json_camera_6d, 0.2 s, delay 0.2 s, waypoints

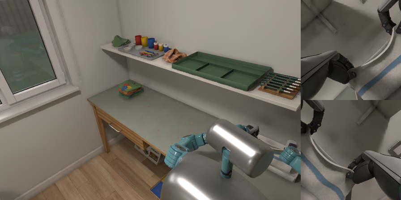R 782 295 1158, 37 57 73, 56 -76 32, 0, tips 14 43 123, 21 56 126, 1 53 125. L 651 227 1287, 43 60 67, -69 70 -19, 0, tips 16 -42 123, 22 -58 126, 3 -55 125. Base. Camera 1875, -9 -85 -52
{"right": {"position": [0.782, 0.295, 1.158], "rotation": [-0.742, -0.295, 0.602, 0.562, -0.764, 0.317], "gripper": 0.000, "thumb": [0.014, 0.043, 0.123], "index": [0.021, 0.056, 0.126], "middle": [0.001, 0.053, 0.125]}, "left": {"position": [0.651, 0.227, 1.287], "rotation": [0.582, 0.381, -0.719, -0.689, 0.700, -0.187], "gripper": 0.000, "thumb": [0.016, -0.042, 0.123], "index": [0.022, -0.058, 0.126], "middle": [0.003, -0.055, 0.125]}, "base": [0.000, 0.000, 0.000]}

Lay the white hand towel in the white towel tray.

{"right": {"position": [0.809, 0.307, 1.192], "rotation": [-0.744, -0.302, 0.596, 0.566, -0.759, 0.323], "gripper": 0.000, "thumb": [0.021, 0.078, 0.102], "index": [0.018, 0.028, 0.111], "middle": [0.004, 0.042, 0.118]}, "left": {"position": [0.679, 0.238, 1.322], "rotation": [0.569, 0.387, -0.726, -0.703, 0.687, -0.184], "gripper": 0.000, "thumb": [0.021, -0.077, 0.103], "index": [0.019, -0.030, 0.111], "middle": [0.004, -0.042, 0.118]}, "base": [0.000, 0.000, 0.000]}
